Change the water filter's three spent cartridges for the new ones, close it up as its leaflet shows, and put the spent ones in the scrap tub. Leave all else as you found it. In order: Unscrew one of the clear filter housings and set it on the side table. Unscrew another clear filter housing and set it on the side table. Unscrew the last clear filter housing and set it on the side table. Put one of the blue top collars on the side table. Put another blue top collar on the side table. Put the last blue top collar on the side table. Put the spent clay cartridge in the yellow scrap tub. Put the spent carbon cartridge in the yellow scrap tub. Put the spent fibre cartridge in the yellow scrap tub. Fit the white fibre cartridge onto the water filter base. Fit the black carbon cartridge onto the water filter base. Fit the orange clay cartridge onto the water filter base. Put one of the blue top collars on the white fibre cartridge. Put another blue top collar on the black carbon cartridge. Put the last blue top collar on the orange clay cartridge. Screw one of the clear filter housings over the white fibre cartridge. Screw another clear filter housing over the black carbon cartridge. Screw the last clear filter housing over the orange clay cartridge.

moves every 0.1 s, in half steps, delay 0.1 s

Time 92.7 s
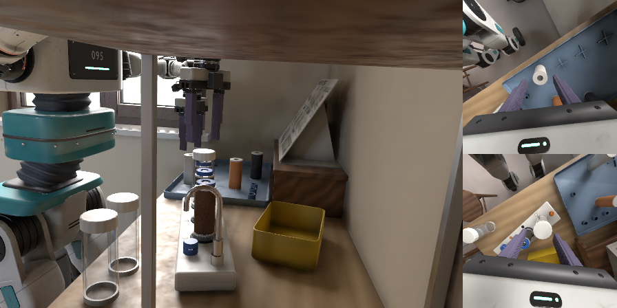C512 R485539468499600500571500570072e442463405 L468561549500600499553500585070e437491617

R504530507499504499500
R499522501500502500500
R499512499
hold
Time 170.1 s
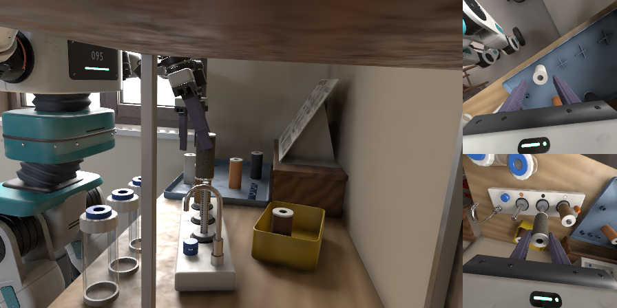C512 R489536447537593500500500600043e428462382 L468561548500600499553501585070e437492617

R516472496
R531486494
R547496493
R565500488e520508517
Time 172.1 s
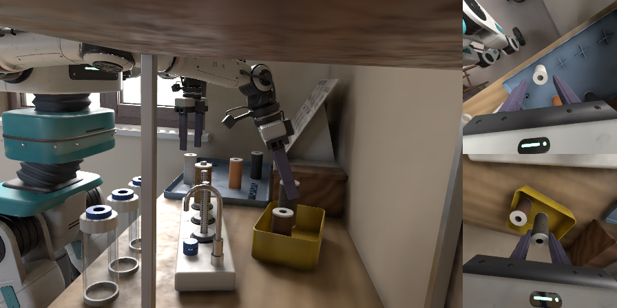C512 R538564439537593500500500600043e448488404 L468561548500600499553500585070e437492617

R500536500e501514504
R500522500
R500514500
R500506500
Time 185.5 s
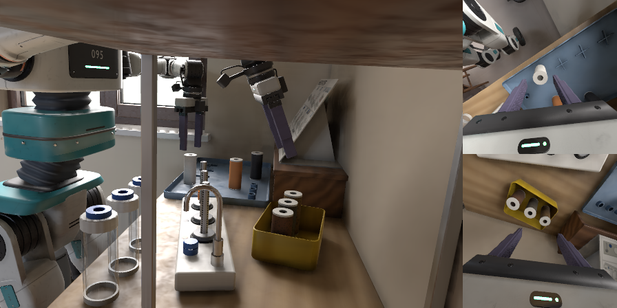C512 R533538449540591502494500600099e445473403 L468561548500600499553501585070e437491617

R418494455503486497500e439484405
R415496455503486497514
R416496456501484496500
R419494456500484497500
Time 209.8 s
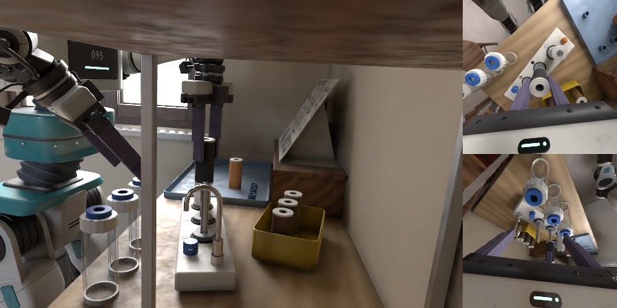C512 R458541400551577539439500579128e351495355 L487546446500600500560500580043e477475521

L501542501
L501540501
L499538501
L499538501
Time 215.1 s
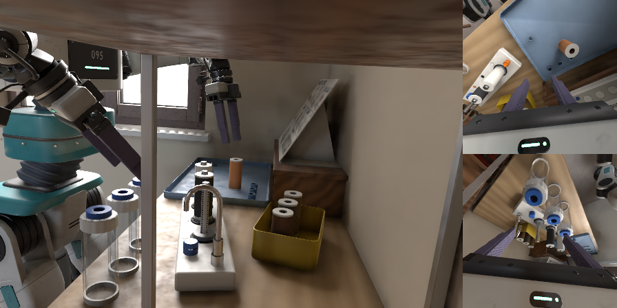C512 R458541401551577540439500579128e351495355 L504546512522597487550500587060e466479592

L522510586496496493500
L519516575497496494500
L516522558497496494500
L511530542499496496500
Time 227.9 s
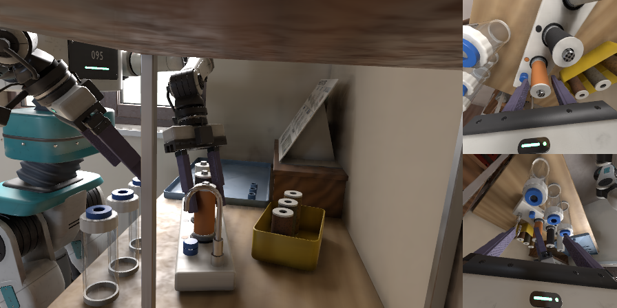C512 R458541400551577539439500579128e351496355 L491566421522593471579500562060e476486514

L500478500
L500464500
L500452500
L500434503
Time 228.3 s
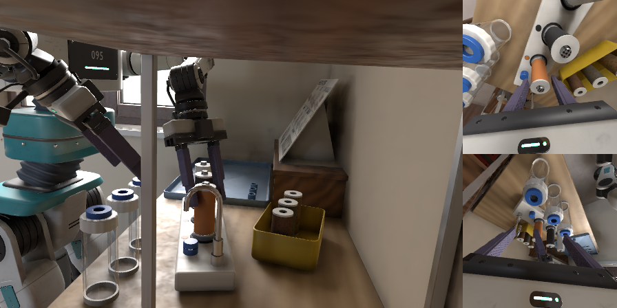C512 R458541400551577539439500579128e351496355 L491562421522593471579500562060e476484514

L499422504
L497422508
L493432513499498499495
L489446526497496497500
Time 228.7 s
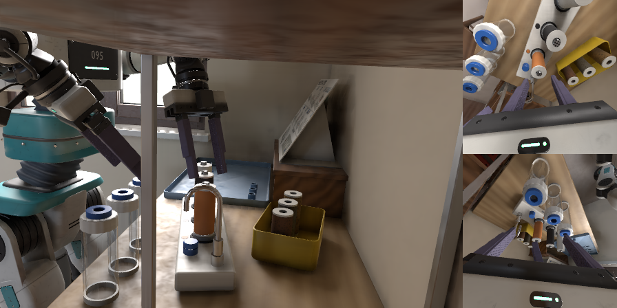C512 R458541400551577539439500579128e351496355 L490546423523593471579500562060e475476517

L485460538497496497500
L478474554496494496500
L468488569496490496495
L462496581494488494500
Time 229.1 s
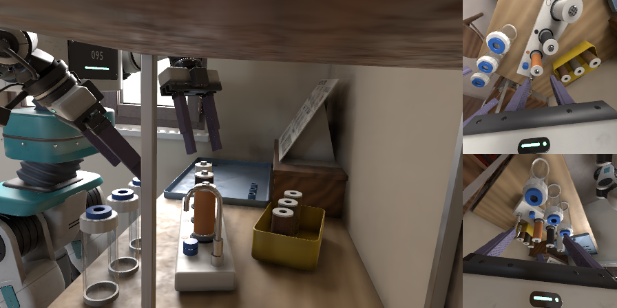C512 R458541400551577539439500579128e351496355 L487537431526591469577499564055e476468526

L459500586494488494495
L461500591494490494500
L464500591494490494495e493478575
L466504582493488493500
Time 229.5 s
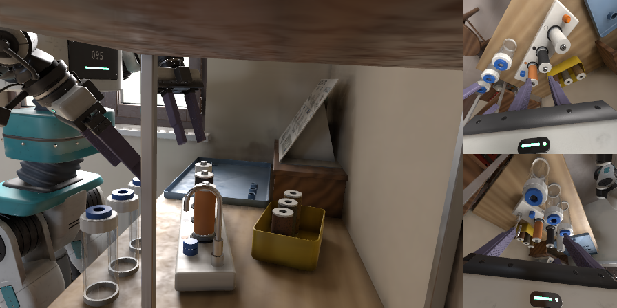C512 R458541400551577540439500579128e351496355 L478536449534588467571499571045e477464542

L469512568493488493495
L479524547493490493500
L487534530493490490495
L492548511490490484500
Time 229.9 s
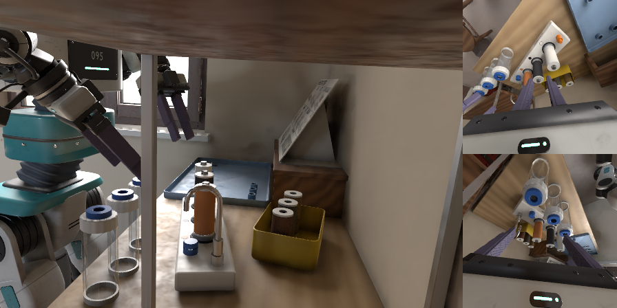C512 R458541400551577539439500579128e351496355 L472538464542584464565500576035e476462553

R500500500500500500495 L493560496487490482495
R500502503499502501500 L499574484484488479500
R500502506497504506500 L504584476483488477495
R500502511496506510495 L508586472484490479500
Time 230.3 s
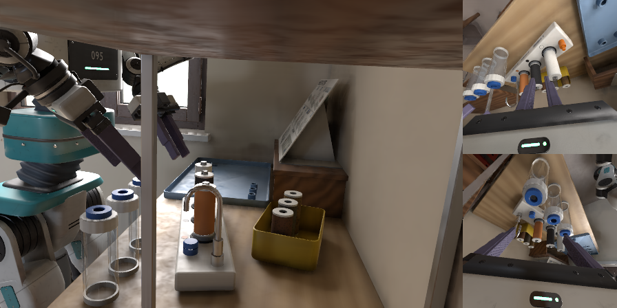C512 R458541401551577539439500579124e351496355 L471551464555573461558499581025e479471542

R499502518496510513500 L514582472487492482495
R497506525493514518495 L524576476491496489500
R497508531492518520500 L531570480496498496495
R497506534492520523495 L528560486
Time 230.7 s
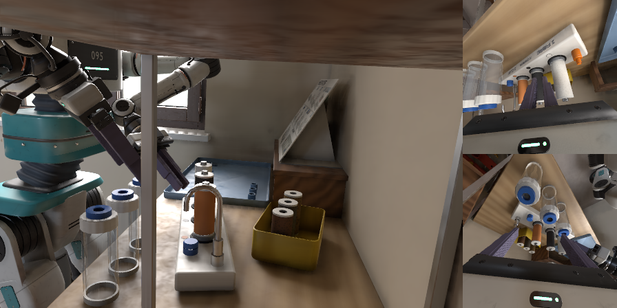C512 R457542405545583532446497584114e358493353 L474569458567561458553500585015e480489526

R497506534490520524500 L518548490501500501497
R499504535490520524495e589456498 L508532494
R496504538492520523500 L501520499500502500497
R494504537490520524495 L497514500
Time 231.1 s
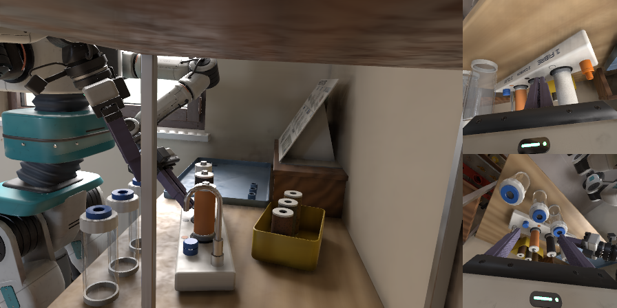C512 R457544411535591521458495591104e375485352 L479579456567561458553500585003e480495525

R496504535490520524500 L499510499500500500500
R497504534492520523495 L500506500
R496504535493518524500
R496502535492518523495
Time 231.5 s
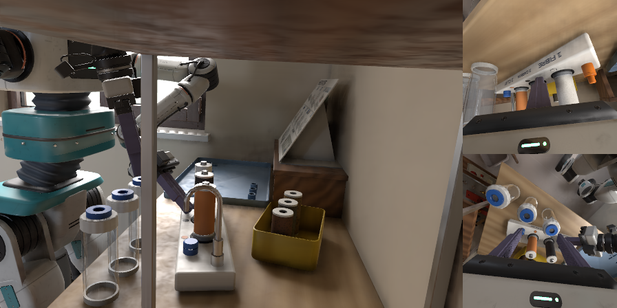C512 R456544420519598509475496597094e395477356 L478581455567561457553500585000e480497524

R497502531492516520500e567468538
R497506525494514517495
R497512520496510513500
R499524513497506508495
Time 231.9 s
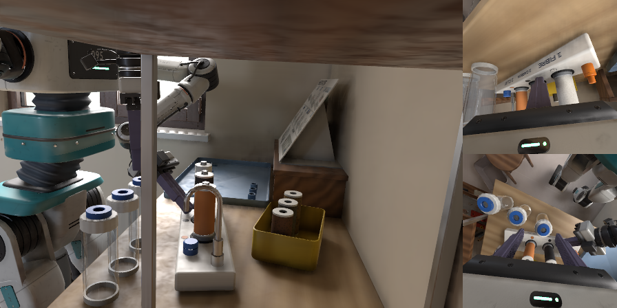C512 R455545427504600501488499599084e410470364 L478581455567560457553500585000e480497524

R500534506499504504500
R500532503500502503495
R501522501
R501512501500500500495
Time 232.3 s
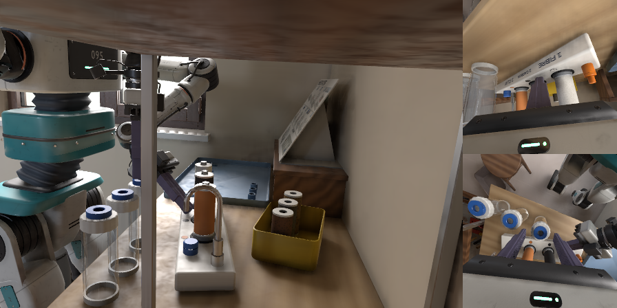C512 R455551429499600500491500600074e415472366 L478581455567560457553500585000e480497524

hold
R500500500501500499495
hold
R501500499500500500495
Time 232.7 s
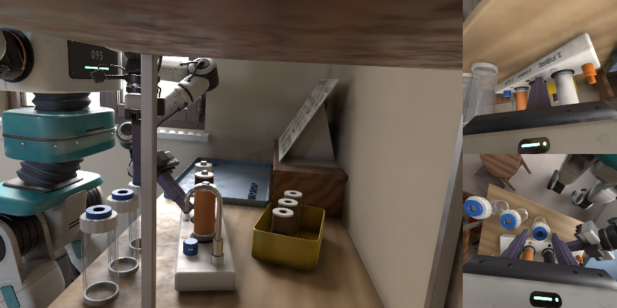C512 R455553429500600500492500600064e416473366 L478581455567560457553500585000e480497524

hold
R500500500500500500495
hold
hold
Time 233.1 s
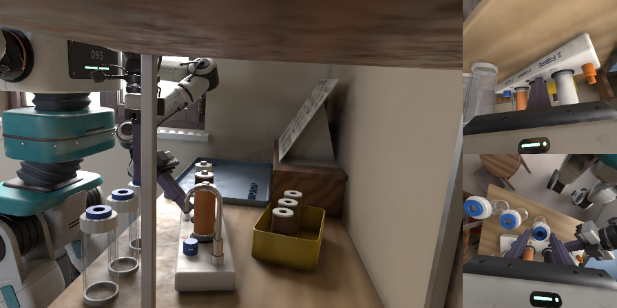C512 R455553429500600500491500600054e415473366 L478581455567560457553500585000e480497524

R500504500
R500510500
R500516500
R501516501500500500503
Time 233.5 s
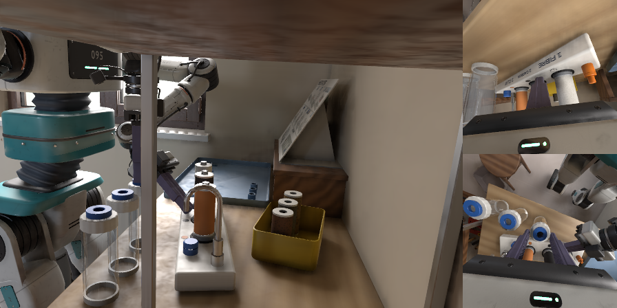C512 R455554429500600500492500600054e416473366 L478581455567560457553500585000e480497524

R501512501
hold
hold
R500500500500500500495
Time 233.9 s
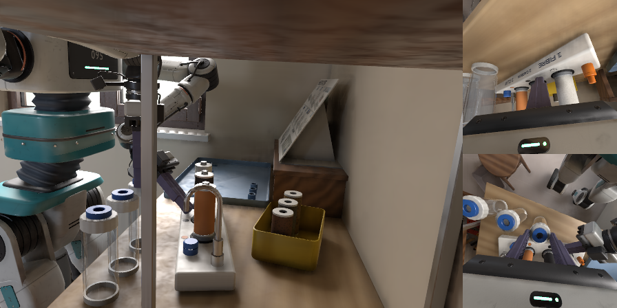C512 R455556429500600500492500600057e416474366 L478581455567560457553500585000e480497524

hold
hold
hold
R501500499500500500495
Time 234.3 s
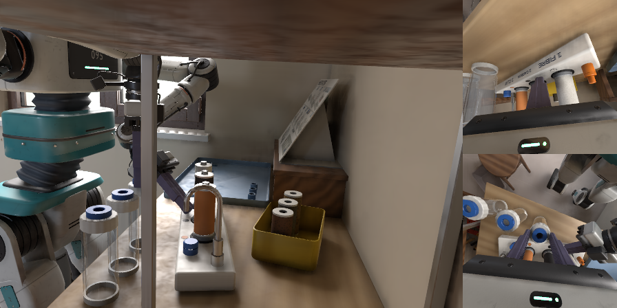C512 R455556429500600500492500600052e416474366 L478581455567560457553500585000e480497524

hold
R500500500500500500495
hold
R500500500500500500495
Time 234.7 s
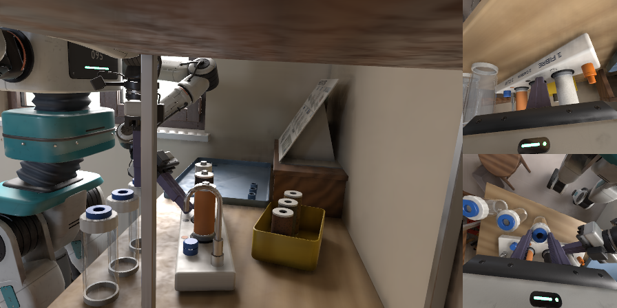C512 R455556429500600500492500600042e416474366 L478581455567560457553500585000e480497524

hold
R500502500500500500495
hold
R500500500500500500495
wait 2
R501492499
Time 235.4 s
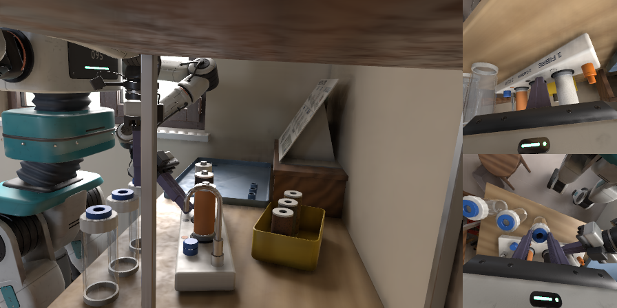C512 R454556429500600500492500600039e416474366 L478581455567560457553500585000e480497524

R501480499
R501466501
R504456504
R511460511e507474513
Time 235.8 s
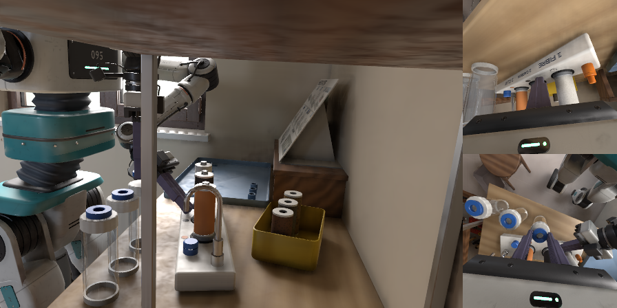C512 R455550429500600500492500600039e415473366 L478581455567560457553500585000e480497524

R520470523
R528484537
R537496551
R548500562
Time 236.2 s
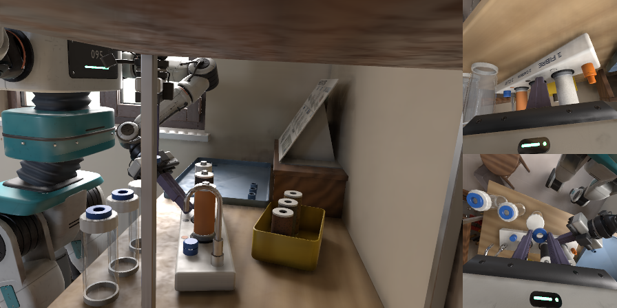C512 R459545434500600500492500600039e420468371 L478581455567560457553500585000e480497524

R557500570
R560500576e560494573
R558500578
R558498575
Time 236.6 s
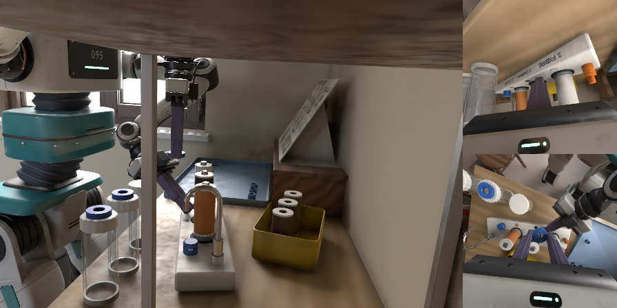C512 R472545451499600499492501600039e433468385 L478581455567560457553500585000e480497524

R555500572
R547506561
R536510547e523506551
R523518528
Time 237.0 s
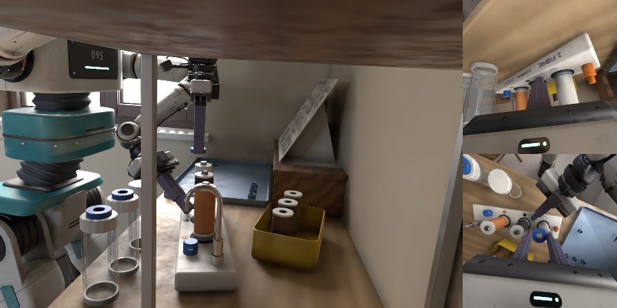C512 R482545465499600499492501600039e443469401 L478581455567560457553500585000e480497524

R514524514
R509524506
R503518503
R501510501
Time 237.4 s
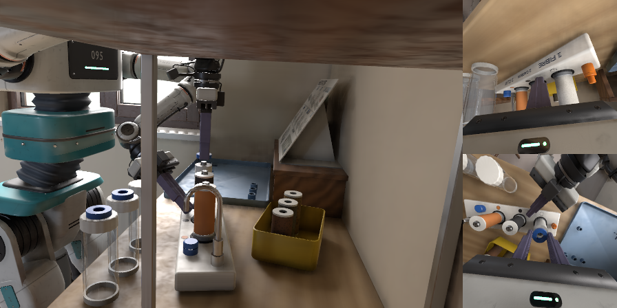C512 R485550469500600500492500600039e445471406 L478581455567560457553500585000e480497524

hold
hold
hold
R500504500
R500508500
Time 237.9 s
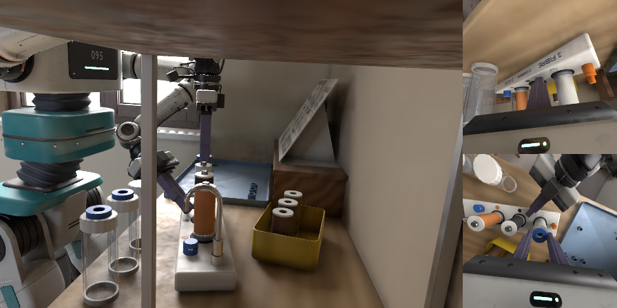C512 R485551469500600500492500600039e446472406 L478581455567560457553500585000e480497524

R499512499
R499512499
R500510500
R501510499
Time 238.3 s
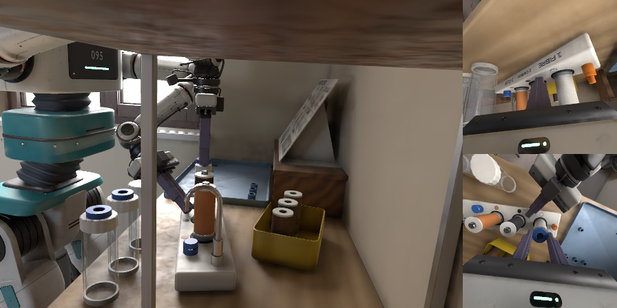C512 R485553469500600500492500600039e446473406 L478581455567560457553500585000e480497524

R501510499
R500508500
R499506499
hold
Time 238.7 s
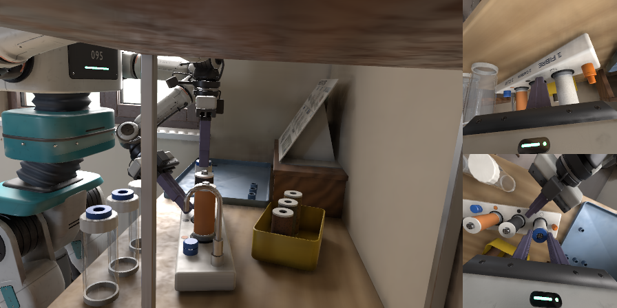C512 R485554469500600500492500600039e446474406 L478581455567560457553500585000e480497524

hold
R500508500
R500510500
hold
hold
R499506499
R499504499
R500502500
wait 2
R500502500500500503514
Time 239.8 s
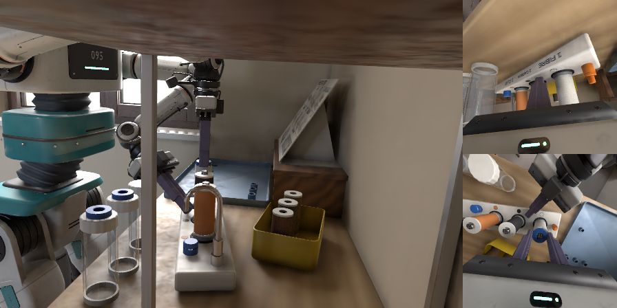C512 R485554469500600500492500600039e446474405 L478581455567560457553500585000e480497524

R499502499500500503513
R500502500500500500500
hold
hold
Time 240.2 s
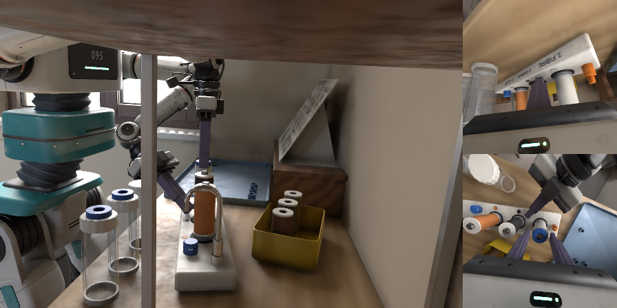C512 R485554469500600500492500600052e446474406 L478581455567560457553500585000e480497524

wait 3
R500492500
R500482500
R499468496e493478499
R497460492
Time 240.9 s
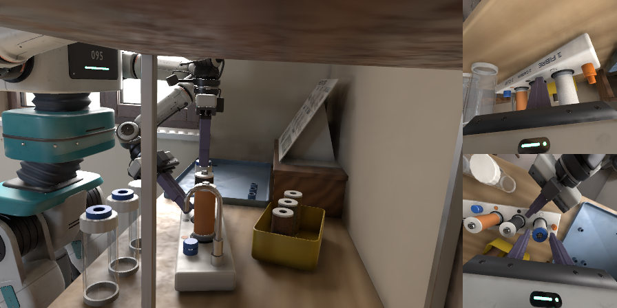C512 R485553469500600500492500600052e446473406 L478581455567560457553500585000e480497524

R491464483
R486476472
R476488456
R467496442
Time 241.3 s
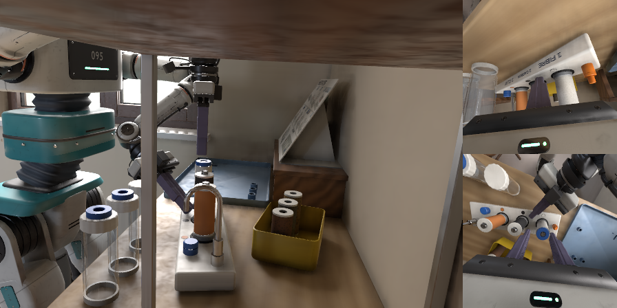C512 R483545465500600500492500600052e443469402 L478581455567560457553500585000e480497524

R460500429e463492432
R456500422
R454500418
R456502414
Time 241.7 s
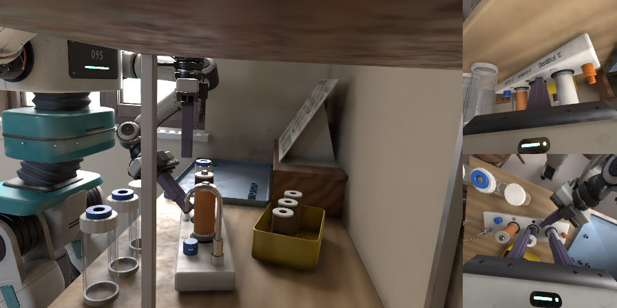C512 R474544451500600500492500600052e435468387 L478581455567561457553500585000e480497524

R457502412e436504431
R456502411
R456502411
R456502414
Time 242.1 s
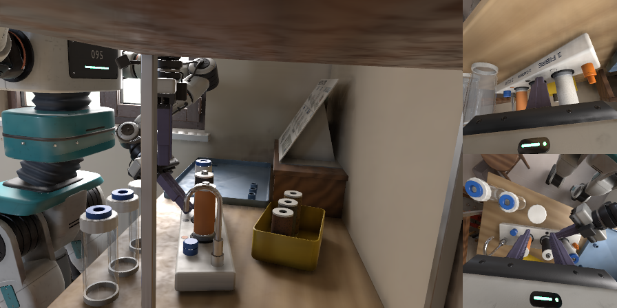C512 R465545432501600500492500600052e420469371 L478581455567560457553500585000e480497524

R460500421
R463500429e429512464
R470504442
R477512455
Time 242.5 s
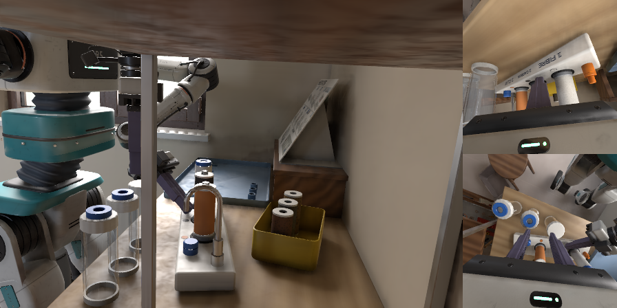C512 R455545414500600500492500600052e403473360 L478581455567560457553500585000e480497524

R486524469
R490534482
R494530492
R499522496
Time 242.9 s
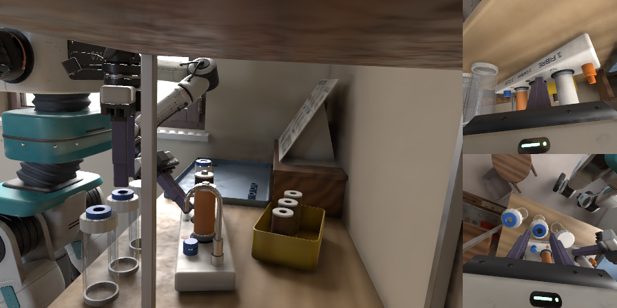C512 R451550407500600500491500600052e396477356 L478581455567560457553500585000e480497524

R500512500
R501504501
hold
hold
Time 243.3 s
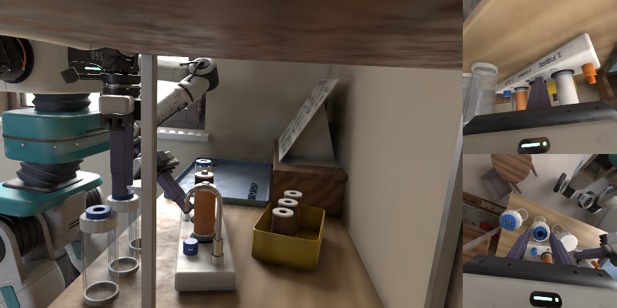C512 R451553406500600500492500600052e396478356 L478581455567560457553500585000e480497524

R500506500
R500514500
R499516499
R500514497
